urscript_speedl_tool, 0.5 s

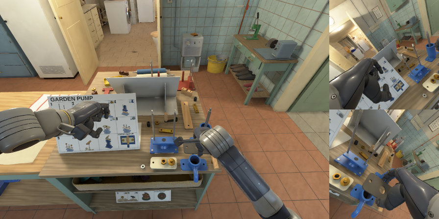R 142 551 361, 7 100 2, 2 -2 100, 52, tips 16 13 125, 24 80 126, 7 80 125, -10 42 56, -22 42 51. L -202 388 341, 17 95 26, -23 29 -93, 20, tips 17 -23 106, 17 -72 108, 6 -43 74, -10 -40 66, -21 -39 60. Base. Head 0 43. Camera 717, 0 68 73, 100 0 0

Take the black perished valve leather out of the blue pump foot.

speedl(in_tool([0.012, 0.003, 0.172, 0.00, 0.00, 0.00]), a=5) # right
rq_move(156) # right
set_thumb([0.000, 0.000, 0.000]) # right
set_index([0.000, 0.000, 0.000]) # right
set_middle([0.000, 0.000, 0.000]) # right
set_ring([0.000, 0.000, 0.000]) # right
set_little([0.000, 0.000, 0.000]) # right
speedl(in_tool([-0.001, 0.000, 0.000, 0.00, 0.00, 0.00]), a=5) # left
rq_move(202) # left
set_thumb([0.000, 0.000, 0.000]) # left
set_index([0.000, 0.000, 0.000]) # left
set_middle([0.000, 0.000, 0.000]) # left
set_ring([0.000, 0.000, 0.000]) # left
set_little([0.000, 0.000, 0.000]) # left
set_base([0.000, 0.000, 0.000])
set_head([0.00, 0.00])
